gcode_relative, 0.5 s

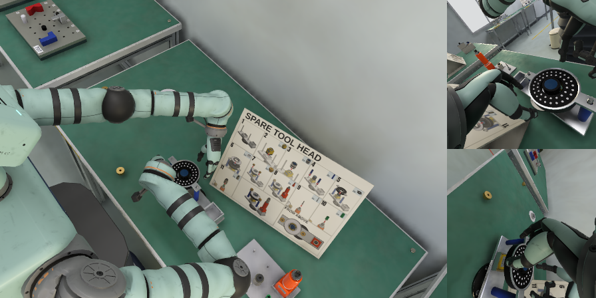R 368 22 130, 26 -10 -96, 36 93 0, 33, tips 12 8 105, 13 71 105, 5 37 62. L 477 -23 122, -31 12 -94, 36 93 0, 34, tips 13 -7 105, 13 -71 105, 5 -36 62. Base. Camera 88 -429 1080, 42 36 -83, 75 -65 10

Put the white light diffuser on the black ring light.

T1 G91 G1 X7.3 Y-34.7 Z39.6 A7.5 B-0.3 C-4.7 S32.3
T2 G91 G1 X6.2 Y25.7 Z33.0 A-2.6 B1.9 C11.5 S41.8
